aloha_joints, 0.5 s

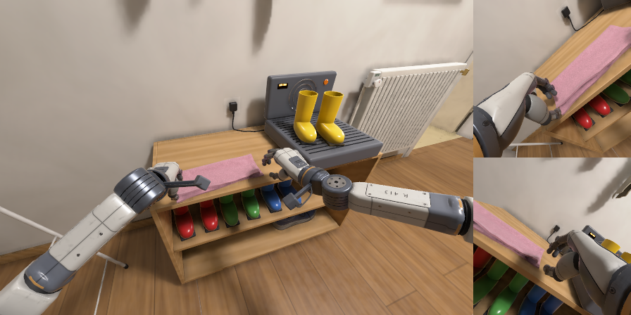R joints 77 85 -97 119 -18 -26 103, 519 -275 58, 65 11 -75, 74 12 66, 25, tips 15 27 124, 24 67 125, 6 67 125, -10 41 66, -21 39 59. L joints 57 22 -55 107 20 -85 50, 533 16 45, 28 -4 -96, -94 17 -28, 30, tips 15 -25 124, 24 -69 125, 6 -69 125, -10 -41 66, -21 -39 60. Torso joints 182. Head -19 36. Camera 123 -28 430, 77 -26 -59, -32 -95 0
[1.001, 0.381, -0.964, 1.863, 0.348, -1.479, 0.878, 0.31, 0.015, -0.025, 0.124, 0.024, -0.069, 0.125, 0.006, -0.069, 0.125, -0.010, -0.041, 0.066, -0.021, -0.039, 0.060, 1.351, 1.479, -1.688, 2.071, -0.307, -0.449, 1.802, 0.26, 0.015, 0.027, 0.124, 0.024, 0.067, 0.125, 0.006, 0.067, 0.125, -0.010, 0.041, 0.066, -0.021, 0.039, 0.059, 0.182, -0.327, 0.627]

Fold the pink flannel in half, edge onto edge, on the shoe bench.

[1.013, 0.340, -0.964, 1.738, 0.407, -1.461, 0.830, 0.30, 0.015, -0.024, 0.124, 0.024, -0.069, 0.125, 0.006, -0.069, 0.125, -0.010, -0.041, 0.066, -0.021, -0.039, 0.060, 1.351, 1.479, -1.687, 2.071, -0.308, -0.448, 1.804, 0.25, 0.015, 0.027, 0.124, 0.024, 0.067, 0.125, 0.006, 0.067, 0.125, -0.010, 0.041, 0.066, -0.021, 0.040, 0.059, 0.182, -0.327, 0.627]
